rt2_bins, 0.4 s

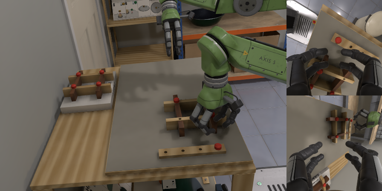R 501 -200 183, 0 71 -71, 0 71 71, 57, tips 18 -37 146, 18 37 146, -18 37 147, -18 -37 147. L 423 138 72, 0 -1 -100, 89 46 -1, 28, tips 18 22 131, 18 -22 130, -18 -21 131, -18 21 131. Base. Camera 575 781 606, 5 -85 -53, -99 1 -11

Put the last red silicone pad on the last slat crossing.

0 128 128 128 128 128 128 138 128 128 128 128 128 128 128 128 128 128 128 128 128 137 120 128 128 124 198 128 128 128 128 128 128 128 128 128 128 128 128 128 128 128
